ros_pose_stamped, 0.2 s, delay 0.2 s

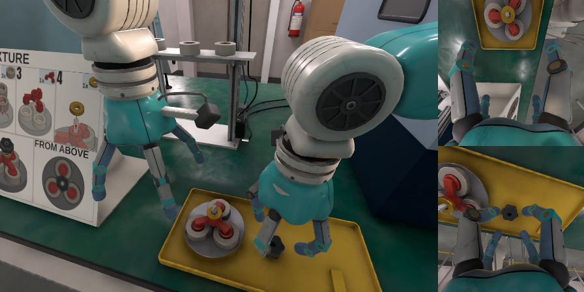R 331 -39 64, 0 1 -100, -56 -83 0, 52, tips 0 -33 123, 32 0 123, 0 33 123, -33 0 124. L 343 153 129, -1 0 -100, -75 -67 0, 126, tips 0 73 123, 73 0 123, 0 -72 123, -73 0 123. Base. Head 12 36. Camera 162 18 330, 79 16 -59, 20 -98 0
right_pose: {position: {x: 0.3305, y: -0.0388, z: 0.0638}, orientation: {x: -0.957, y: 0.291, z: 0.002, w: 0.002}}
right_gripper: {position: 0.0520}
right_thumb: {thumb_x: 0.0000, thumb_y: -0.0327, thumb_z: 0.1231}
right_index: {index_x: 0.0324, index_y: 0.0000, index_z: 0.1231}
right_middle: {middle_x: 0.0000, middle_y: 0.0326, middle_z: 0.1234}
right_ring: {ring_x: -0.0330, ring_y: 0.0000, ring_z: 0.1236}
left_pose: {position: {x: 0.3431, y: 0.1526, z: 0.1294}, orientation: {x: 0.913, y: -0.408, z: -0.002, w: 0.001}}
left_gripper: {position: 0.1261}
left_thumb: {thumb_x: 0.0000, thumb_y: 0.0726, thumb_z: 0.1232}
left_index: {index_x: 0.0732, index_y: 0.0000, index_z: 0.1228}
left_middle: {middle_x: 0.0000, middle_y: -0.0724, middle_z: 0.1231}
left_ring: {ring_x: -0.0732, ring_y: 0.0000, ring_z: 0.1228}
base: {forward: 0.0000, left: 0.0000, turn_left: 0.000}
head: {pan: 0.202, tilt: 0.631}

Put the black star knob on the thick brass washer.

right_pose: {position: {x: 0.3279, y: -0.0369, z: 0.0372}, orientation: {x: -0.955, y: 0.296, z: 0.003, w: 0.002}}
right_gripper: {position: 0.0518}
right_thumb: {thumb_x: 0.0000, thumb_y: -0.0321, thumb_z: 0.1226}
right_index: {index_x: 0.0324, index_y: 0.0000, index_z: 0.1228}
right_middle: {middle_x: 0.0000, middle_y: 0.0325, middle_z: 0.1234}
right_ring: {ring_x: -0.0329, ring_y: 0.0000, ring_z: 0.1236}
left_pose: {position: {x: 0.3432, y: 0.1526, z: 0.1294}, orientation: {x: 0.913, y: -0.408, z: -0.002, w: 0.001}}
left_gripper: {position: 0.1035}
left_thumb: {thumb_x: 0.0000, thumb_y: 0.0577, thumb_z: 0.1236}
left_index: {index_x: 0.0565, index_y: 0.0000, index_z: 0.1233}
left_middle: {middle_x: 0.0000, middle_y: -0.0565, middle_z: 0.1235}
left_ring: {ring_x: -0.0565, ring_y: 0.0000, ring_z: 0.1234}
